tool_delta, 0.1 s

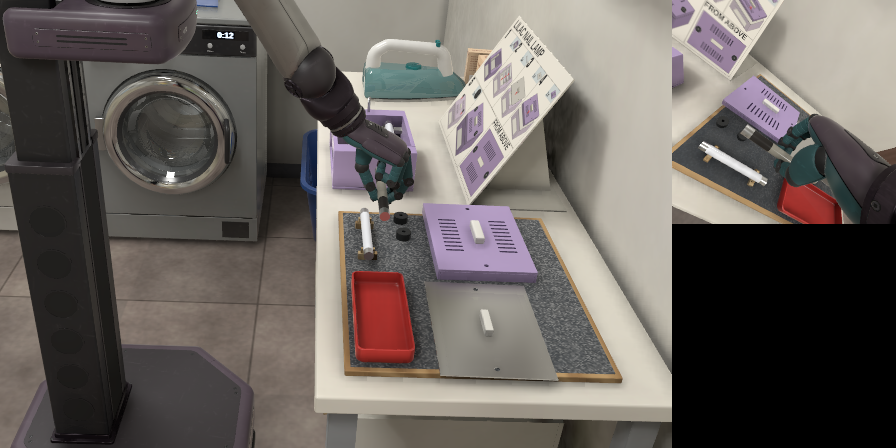R 101 555 1057, 4 100 1, 100 -4 3, 6, tips 16 37 123, 23 57 125, 7 57 125, -10 43 56, -22 42 51. Base. Camera 685, 3 50 86, 100 -5 0

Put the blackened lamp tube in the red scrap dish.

R412495515502499500494t502525489i498487495m499487493r500499500l501500500 B500500500
